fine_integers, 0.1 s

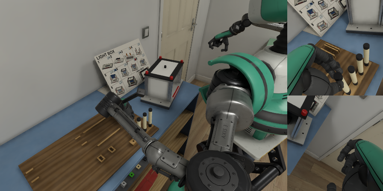R 442 -277 1141, 0 0 -100, 94 35 0, 30, tips 16 16 107, 16 78 108, 7 43 74, -10 40 66, -21 39 60. L 254 430 1061, -8 -33 -94, -97 25 -1, 9, tips 15 -33 124, 24 -58 126, 7 -57 126, -10 -43 56, -22 -42 51. Base. Camera -204 629 1554, 69 -39 -60, -50 -87 -1
44238,-27710,114092,17910,25806,46,2957,1577,1610,10683,1607,7793,10786,650,4341,7441,-966,4041,6581,-2127,3910,5959,25414,43020,106068,17434,-22602,3110,921,1455,-3292,12420,2395,-5766,12596,658,-5661,12560,-994,-4306,5571,-2169,-4177,5085,0,0,0

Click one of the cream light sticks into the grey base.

44256,-27717,114077,17911,25808,44,3007,1554,1588,10669,1578,7815,10714,651,4342,7452,-974,4013,6547,-2072,3957,5900,25420,43024,106042,17427,-22597,3112,0,1855,-5592,11620,2145,-4552,12155,567,-4587,12040,-1008,-4336,5558,-2108,-4111,5139,-8,-26,-6
